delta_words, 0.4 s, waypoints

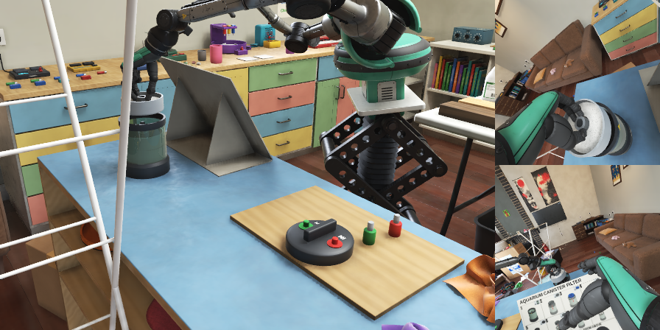R -105 132 1541, 8 51 -86, -98 -12 -16, 96, tips 15 -12 123, 21 106 124, 4 106 125, -13 107 122, -28 104 102. L -274 312 1192, -3 100 -5, 93 1 -37, 20, tips 15 -29 124, 24 -65 125, 5 -64 125, -10 -43 56, -22 -42 51. Base. Camera 526, 0 39 92, 100 -1 0

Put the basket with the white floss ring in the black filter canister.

R right 0 L left 5 down 26 away 3 tipaway 1 close 15t502482495i498510497m500508497r500500500l501501501 B500500500
